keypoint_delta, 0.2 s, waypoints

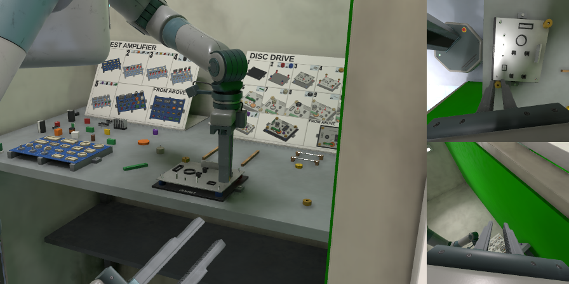R -8 343 619, 64 -46 61, 69 69 -21, 30. L 32 452 1116, 0 100 0, 23 0 97, 18. Base. Camera 512, 0 31 95, 100 -1 0

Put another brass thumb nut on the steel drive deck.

R500500500 L499500500495500483503500518 B500500500
